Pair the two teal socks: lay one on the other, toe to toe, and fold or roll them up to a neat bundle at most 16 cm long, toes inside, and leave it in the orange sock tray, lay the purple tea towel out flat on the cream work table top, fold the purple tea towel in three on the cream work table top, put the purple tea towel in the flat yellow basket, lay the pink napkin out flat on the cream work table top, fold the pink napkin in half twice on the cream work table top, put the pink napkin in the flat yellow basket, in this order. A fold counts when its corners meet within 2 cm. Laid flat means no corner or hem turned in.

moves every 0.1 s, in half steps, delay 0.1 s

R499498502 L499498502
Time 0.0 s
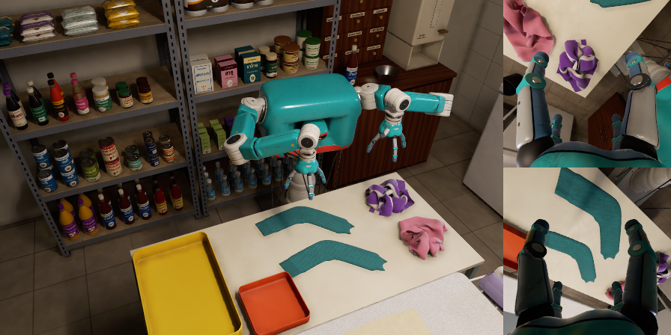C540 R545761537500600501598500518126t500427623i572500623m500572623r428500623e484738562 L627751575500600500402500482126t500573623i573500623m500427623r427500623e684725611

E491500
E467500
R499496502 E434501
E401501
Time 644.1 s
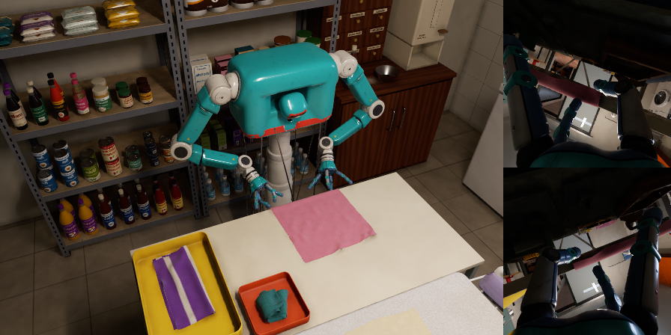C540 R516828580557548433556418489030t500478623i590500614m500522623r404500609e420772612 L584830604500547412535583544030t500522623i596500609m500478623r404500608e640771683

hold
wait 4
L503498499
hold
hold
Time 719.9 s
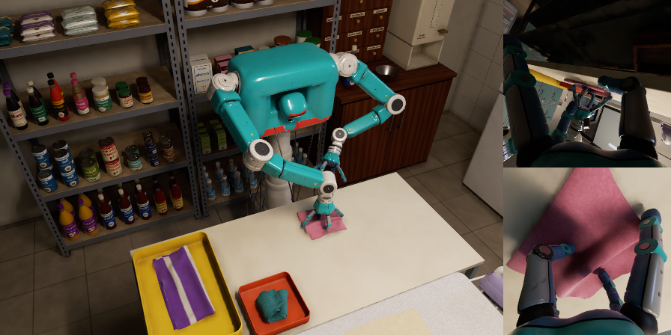C540 R568823546500600500531500405052t500469623i589500614m500535622r411500614e502740554 L577816603465557426555577533046t500530623i596500608m500470623r404500608e658757667

R496500503t500499500i502500498r498500498
R495500506502498501500t500494501i503500497m500505501r496500497
R494500513t500487501i503500497m500511501r495500496
R491500518t500485500m500512500r495500496
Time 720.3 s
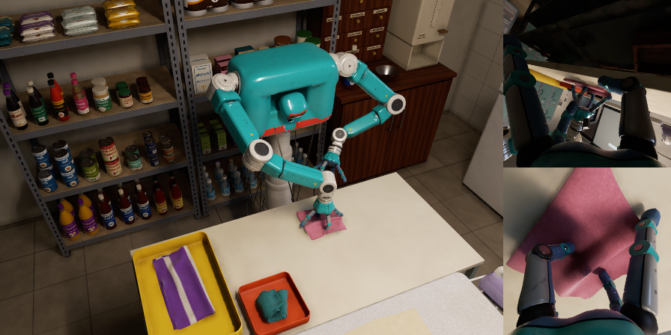C540 R567823547500600500532500405062t500463623i589500615m500539623r407500611e501740554 L577816603465557426555577533046t500530623i596500608m500470623r404500608e658757667

R490502520t500487499i504500497m500511500
R489502522500498500500t500491499m500508500
R488502523t500494499m500505500
R488500523t500496500i503500497
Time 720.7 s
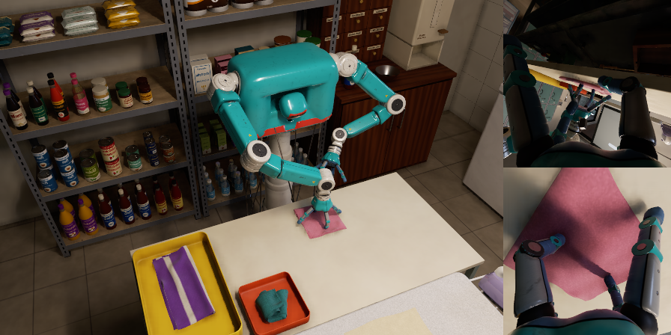C540 R566823552501600500533499406088t500450622i592500612m500552623r404500609e499741553 L577816603465557426555577533046t500530623i596500608m500470623r404500608e658757667

R490500524t500503501i504500496m500495501
R491500522502498501500t500507501i502500498m500491501r504500503
R491500518i501500499r505500504
R493502514i500500499r505500504
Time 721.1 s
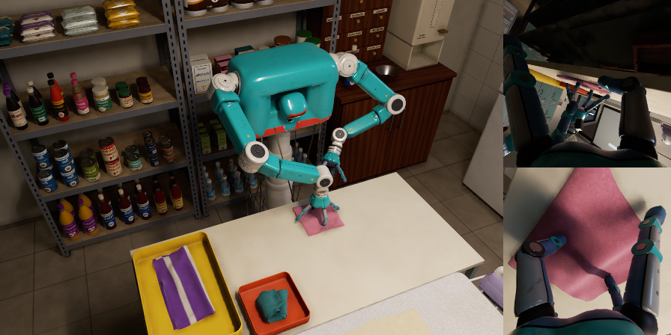C540 R564823555501600500534500406082t500454623i592500613m500549623r406500610e497741553 L577816603465557426555577533046t500530623i596500608m500470623r404500608e658757667

R495502511t500502500m500494500r504500503
Ri501500499r503500503
Rt500501500i503500498
Rt500501500i504500497r501500500
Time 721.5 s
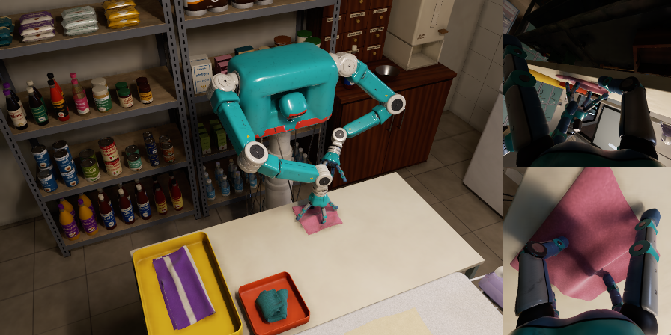C540 R564823557501600500534500406075t500457623i588500615m500546623r410500613e497741552 L577816603465557426555577533046t500530623i596500608m500470623r404500608e658757667

Ri505500496r498500498
R496502504r496500497
R493502510
R492500516502498501500i502500498
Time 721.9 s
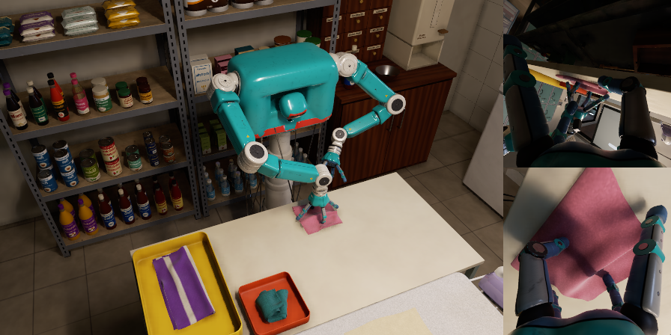C540 R563823557501600500534500406074t500458623i593500612m500546623r409500613e496741552 L577816603465557426555577533046t500530623i596500608m500470623r404500608e658757667

R490500520r496500497e499496497
R491500522500498500500
R490502524500498500500
R490502524502496501500i503500497
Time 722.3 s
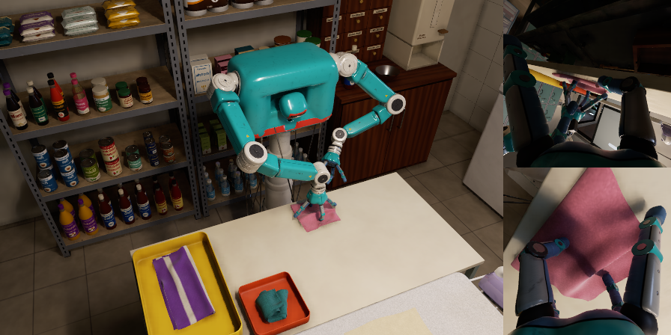C540 R562823561501600500535499406073t500458623i592500612m500545623r406500610e496741552 L577816603465557426555577533046t500530623i596500608m500470623r404500608e658757667

R488502523
R488502525
R488502525502498501500
R489502526
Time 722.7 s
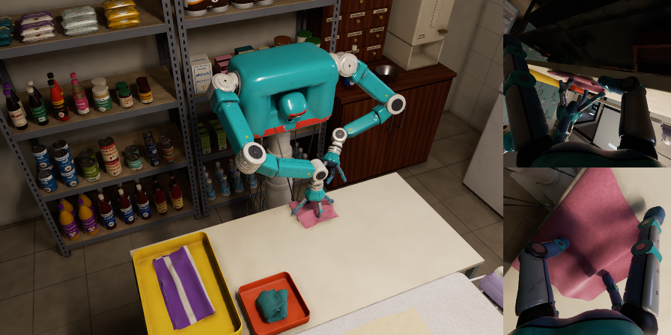C540 R560823566501600500537500407073t500458623i591500613m500545623r405500610e494741552 L577816603465557426555577533046t500530623i596500608m500470623r404500608e658757667

R488502523501496503500
R490502520
R492500516
R494500513
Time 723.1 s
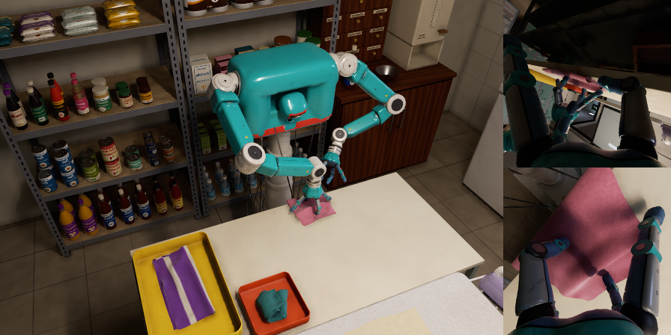C540 R559823570500600500539500408073t500458623i591500613m500545623r405500610e494742552 L577816603465557426555577533046t500530623i596500608m500470623r404500608e658757667

hold
hold
hold
R496500507
R494500513
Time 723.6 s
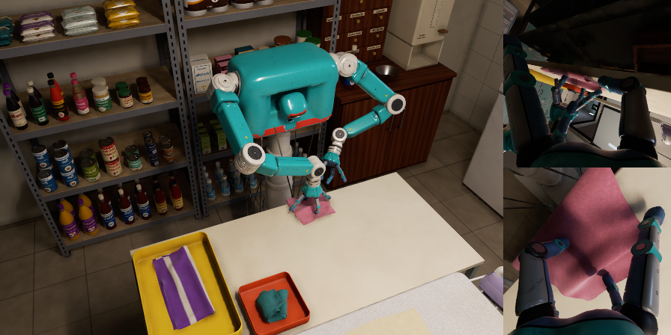C540 R558823571500600500539500408073t500458623i591500613m500545623r405500610e494742552 L577816603465557426555577533046t500530623i596500608m500470623r404500608e658757667

R495500511
R495498506
R496490504
R496480504
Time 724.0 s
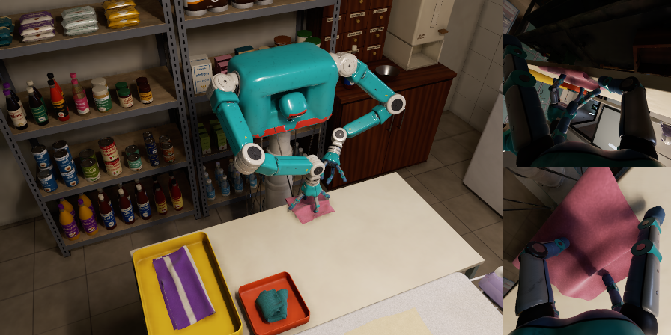C540 R557823572500600500539500408072t500458623i591500613m500544623r405500610e493742551 L577816603465557426555577533046t500530623i596500608m500470623r404500608e658757667

R498466504
R499460502500502500500t500494500m500505500r498500498
R500472500m500505500
Rr499500499
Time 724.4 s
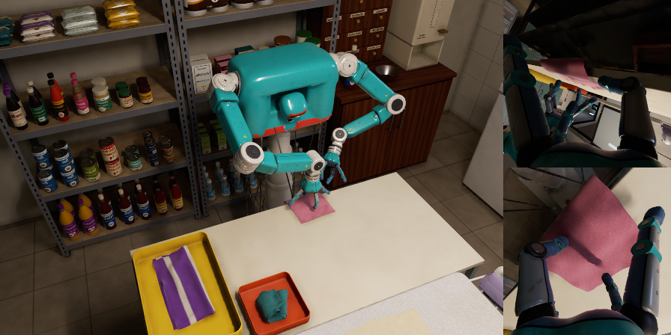C540 R557817572500600500538500408076t500455623i591500613m500545623r405500609e493740550 L577816603465557426555577533046t500530623i596500608m500470623r404500608e658757667

hold
hold
hold
hold
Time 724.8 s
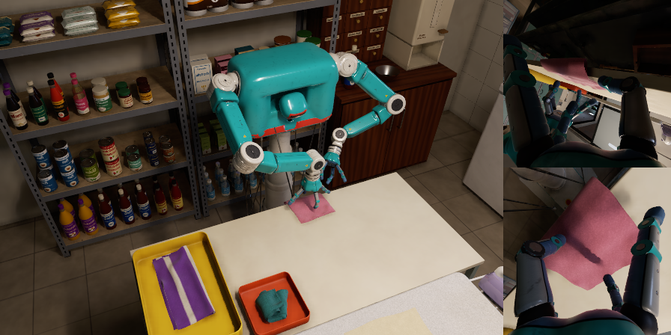C540 R557816572500600500538500407081t500452623i591500613m500547623r404500609e493739550 L577816603465557426555577533046t500530623i596500608m500470623r404500608e658757667

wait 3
R499496502
hold
Rt500503500i505500496m500497500 Lt500503500m500497500
R495488502495498497500t500505500m500495500 Lt500511500m500489500
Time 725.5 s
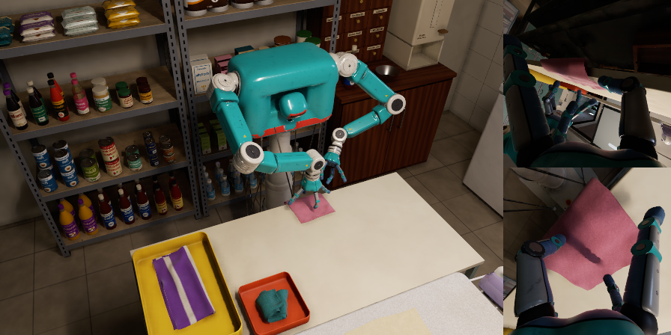C540 R557816573500600500538500407081t500452623i591500613m500547623r404500609e493739550 L577816603465557426555577533046t500530623i596500608m500470623r404500608e658757667

R486478502488496496500t500505500m500495500 Lt500514500m500486500
R476468504480492495500t500505500m500495500e490474484
R467462504474490494500t500503500m500496500 Lm500493500
R463466506470488492500m500498500
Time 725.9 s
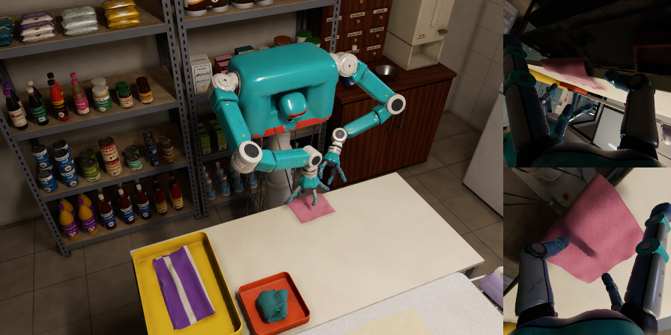C540 R554812573503599490542489410070t500459623i596500609m500542623r404500609e490735547 L577816603465557426555577533072t500543623i596500608m500458623r404500608e658756667

R462472508469488491500t500504499m500494499
R464480509469488491500t500501500m500499500 L496500500
R464488509469488491500 L491504500
R462496513470486489500e502502501 L485508499
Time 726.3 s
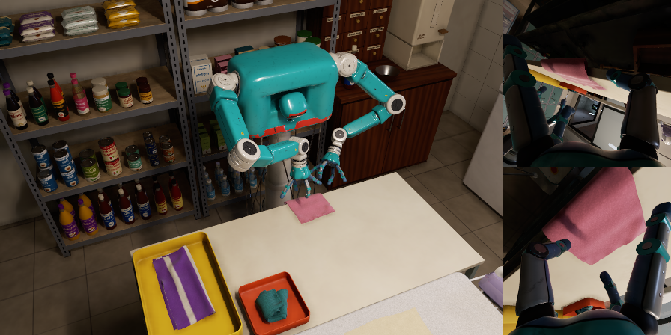C540 R546807574512594468548466419064t500461623i596500609m500539623r404500609e489733545 L577817603465557426555577533075t500544623i596500608m500455623r404500608e657757667

R460498514470486488500 L480510499
R460498514470486488500 L479512498
R461500516470486489500 L477512497
R467502517470484489500 L477512497
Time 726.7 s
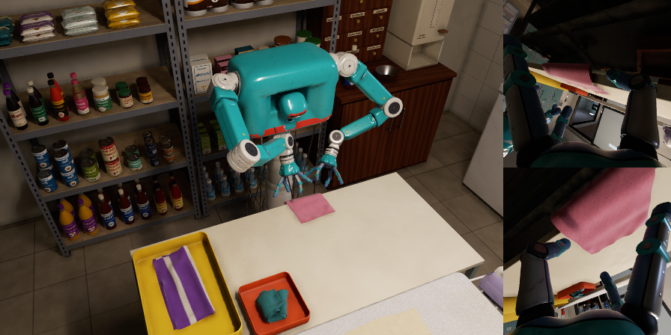C540 R538807576524583449552445435066t500460623i596500609m500539623r404500609e489736547 L573820602465557426555577533075t500544623i596500608m500455623r404500608e653762666

R474502521470484488500e522528520 L477512497
R480508523471486486500 L478512496
R485518526473486487500 L479512492
R489532526473486487500 L478512491e480514481
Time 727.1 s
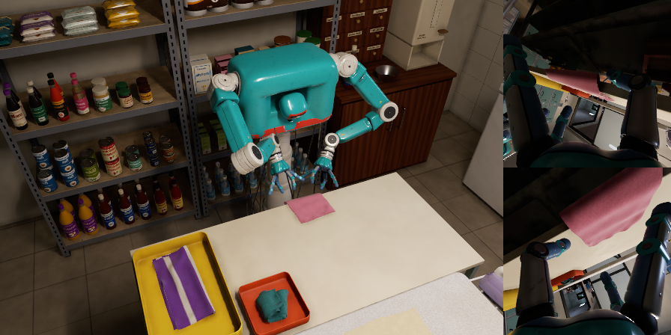C540 R533808580538567436552428455066t500460623i596500609m500539623r404500609e494744552 L568823601465557426555577533075t500544623i596500608m500455623r404500608e649766664

R492544525475486488500e500562545 L478512491
R500550522480490490500e474570543 L478510491
R506552519487494491500e463566540 L478510491
R510546516492496494500e464552536 L481506493
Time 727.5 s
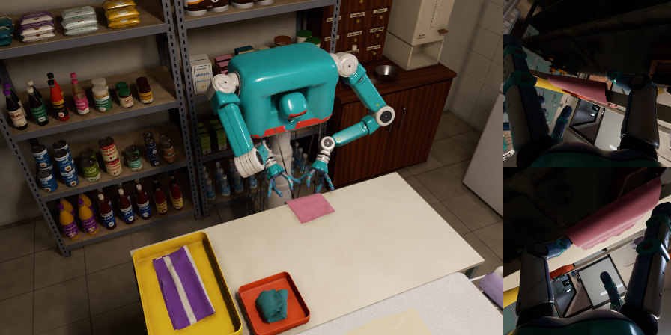C540 R532818585549552430549417472066t500460623i596500609m500539623r404500609e490758562 L563826599465557426555577533075t500544623i596500608m500455623r404500608e645769661

R512538512e471540528 L487504496
R510522507498500499500
hold
hold
